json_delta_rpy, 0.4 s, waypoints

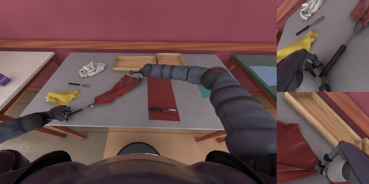R 651 -26 28, 3 2 -100, 99 15 3, 0, tips 11 46 123, 24 46 124, 6 65 124, -10 43 56, -22 42 51. L 350 458 -3, 0 0 -100, -99 -13 0, 0, tips 20 -35 106, 20 -55 108, 6 -45 63, -11 -43 56, -22 -42 51. Base. Head 0 54. Camera 123 0 584, 58 0 -81, 0 -100 0

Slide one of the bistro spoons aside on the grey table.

{"right": {"position": {"x": 0.6, "y": -1.2, "z": 0.2}, "rotation": {"roll": -0.1, "pitch": 0.0, "yaw": 0.0}, "thumb": {"thumb_x": 5.9, "thumb_y": 7.2, "thumb_z": -2.3}, "index": {"index_x": -2.3, "index_y": -3.3, "index_z": -1.1}, "middle": {"middle_x": 0.4, "middle_y": -0.7, "middle_z": -0.6}, "ring": {"ring_x": -0.5, "ring_y": -0.4, "ring_z": -0.1}, "little": {"little_x": 0.4, "little_y": 0.0, "little_z": 0.0}}, "left": {"position": {"x": -1.9, "y": 7.1, "z": -1.2}, "rotation": {"roll": 0.0, "pitch": 0.0, "yaw": -1.0}, "thumb": {"thumb_x": -1.5, "thumb_y": -5.1, "thumb_z": -2.2}, "index": {"index_x": 0.7, "index_y": 6.4, "index_z": -3.5}, "middle": {"middle_x": 0.0, "middle_y": 0.0, "middle_z": -0.1}, "ring": {"ring_x": -0.2, "ring_y": -0.3, "ring_z": -0.4}, "little": {"little_x": 0.8, "little_y": 0.9, "little_z": 0.8}}, "base": {"forward": 0.1, "left": 0.0, "turn_left": 0.0}}
